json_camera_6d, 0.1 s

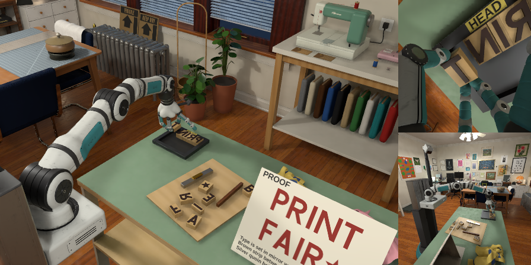R -129 -28 1817, 9 74 67, -62 57 -54, 36, tips 0 -47 147, 111 -36 129, 7 14 148, -8 14 148, -111 -36 129. Base. Camera 1044, 1 -83 -56
{"arm": {"position": [-0.129, -0.028, 1.817], "rotation": [0.782, 0.365, -0.506, -0.618, 0.568, -0.545], "gripper": 0.036, "thumb": [0.000, -0.047, 0.147], "index": [0.111, -0.036, 0.129], "middle": [0.007, 0.014, 0.148], "ring": [-0.008, 0.014, 0.148], "little": [-0.111, -0.036, 0.129]}, "base": [0.000, 0.000, 0.000]}

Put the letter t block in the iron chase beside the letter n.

{"arm": {"position": [-0.129, -0.022, 1.821], "rotation": [0.781, 0.365, -0.506, -0.618, 0.568, -0.544], "gripper": 0.021, "thumb": [0.000, -0.022, 0.139], "index": [0.111, -0.036, 0.130], "middle": [0.005, -0.002, 0.141], "ring": [-0.007, -0.002, 0.141], "little": [-0.111, -0.036, 0.130]}, "base": [0.000, 0.000, 0.000]}
